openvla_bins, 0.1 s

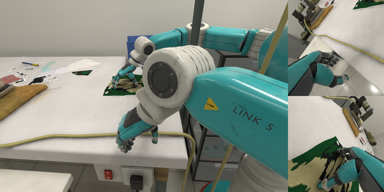R -70 -36 579, 3 87 49, -99 11 -13, 63, tips 10 -10 80, 14 71 81, 3 74 81, -9 72 79, -18 71 66. L -3 81 281, 23 75 62, 95 -5 -31, 34, tips 10 -9 82, 14 -52 83, 3 -53 83, -8 -54 80, -19 -54 72. Camera 1058, -3 -85 -52

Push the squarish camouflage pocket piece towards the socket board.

127 132 121 128 128 128 255 128 128 128 128 128 128 128 127 128 128 128 128 128 128 128 128 128 128 128 128 128 137 128 128 128 128 128 128 128 128 128 128 128 128 128 128 128
